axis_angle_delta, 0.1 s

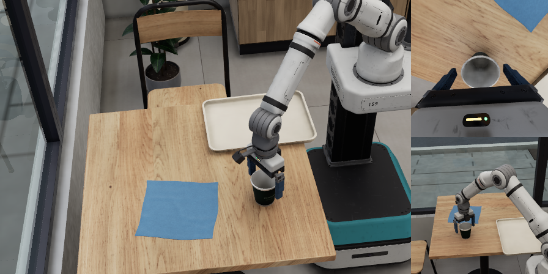R 478 -440 75, 0 0 -100, -86 -50 -1, 110. Camera 1753 -642 1421, -74 2 -67, 8 99 -6

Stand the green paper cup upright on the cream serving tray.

position: 0.0 -0.1 -1.9; rotation: -0.71 -0.71 0.04 0.2; gripper: 8.4
